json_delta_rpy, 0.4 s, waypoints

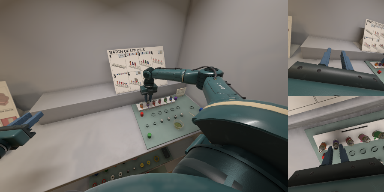R 504 -402 85, 0 0 -100, -31 -95 0, 21. L 562 141 244, 86 -50 -14, -50 -86 0, 32. Base. Head -37 38. Camera 98 -53 537, 63 -48 -61, -61 -79 0

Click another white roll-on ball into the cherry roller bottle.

{"right": {"position": {"x": -9.7, "y": 1.4, "z": 12.2}, "rotation": {"roll": -0.1, "pitch": 0.0, "yaw": 0.1}, "grip": 0.23}, "left": {"position": {"x": -0.1, "y": 0.1, "z": 0.0}}, "base": {"forward": -0.1, "left": 0.0, "turn_left": 0.0}, "head": {"pan": 0.1, "tilt": 0.0}}
